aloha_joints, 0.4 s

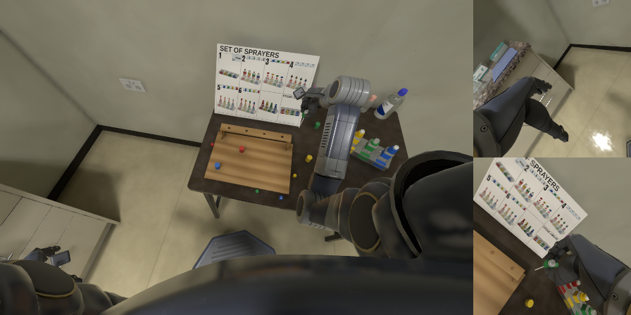R joints 23 21 1 103 6 -88 -7, 495 -357 216, 1 1 -100, 96 -26 1, 14, tips 15 32 124, 24 61 125, 5 61 126, -10 43 56, -22 42 51. L joints 49 -22 32 130 32 -79 -32, 179 430 164, 0 0 -100, -77 -64 0, 96, tips 15 12 123, 21 -106 124, 4 -106 125, -13 -107 122, -28 -104 102. Torso joints 652. Base. Camera 95 -14 744, 46 -10 -88, -21 -98 0
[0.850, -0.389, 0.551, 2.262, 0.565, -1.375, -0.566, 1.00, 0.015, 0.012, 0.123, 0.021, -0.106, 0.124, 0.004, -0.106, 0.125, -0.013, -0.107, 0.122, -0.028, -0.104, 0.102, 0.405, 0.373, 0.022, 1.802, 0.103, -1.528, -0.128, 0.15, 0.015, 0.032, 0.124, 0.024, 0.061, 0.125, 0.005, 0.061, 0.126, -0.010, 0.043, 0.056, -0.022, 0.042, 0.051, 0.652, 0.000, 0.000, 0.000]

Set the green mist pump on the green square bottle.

[0.850, -0.389, 0.551, 2.263, 0.564, -1.375, -0.565, 1.00, 0.015, 0.012, 0.123, 0.021, -0.106, 0.124, 0.004, -0.106, 0.125, -0.013, -0.107, 0.122, -0.028, -0.104, 0.102, 0.637, 0.467, 0.133, 1.677, 0.324, -1.592, -0.539, 0.00, 0.017, 0.050, 0.117, 0.022, 0.051, 0.121, 0.005, 0.051, 0.122, -0.010, 0.042, 0.056, -0.022, 0.042, 0.051, 0.652, 0.000, 0.000, 0.000]
